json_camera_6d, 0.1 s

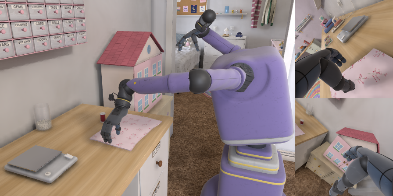R 236 -280 1403, 1 94 33, -93 -12 35, 83, tips 17 -11 104, 26 92 107, 7 92 107. L -137 150 990, 1 95 32, 44 -29 85, 57, tips 17 -4 106, 26 -76 107, 7 -76 107. Camera 507, -1 -94 -33
{"right": {"position": [0.236, -0.280, 1.403], "rotation": [-0.370, 0.314, -0.875, -0.929, -0.116, 0.351], "gripper": 0.083, "thumb": [0.017, -0.011, 0.104], "index": [0.026, 0.092, 0.107], "middle": [0.007, 0.092, 0.107]}, "left": {"position": [-0.137, 0.150, 0.990], "rotation": [-0.899, -0.127, 0.419, 0.437, -0.293, 0.850], "gripper": 0.057, "thumb": [0.017, -0.004, 0.106], "index": [0.026, -0.076, 0.107], "middle": [0.007, -0.076, 0.107]}}

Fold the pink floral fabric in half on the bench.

{"right": {"position": [0.236, -0.281, 1.403], "rotation": [-0.370, 0.313, -0.875, -0.929, -0.117, 0.351], "gripper": 0.083, "thumb": [0.017, -0.011, 0.104], "index": [0.026, 0.092, 0.107], "middle": [0.007, 0.092, 0.107]}, "left": {"position": [-0.140, 0.151, 0.994], "rotation": [-0.895, -0.129, 0.426, 0.445, -0.293, 0.846], "gripper": 0.057, "thumb": [0.017, -0.004, 0.106], "index": [0.026, -0.076, 0.107], "middle": [0.007, -0.077, 0.107]}}
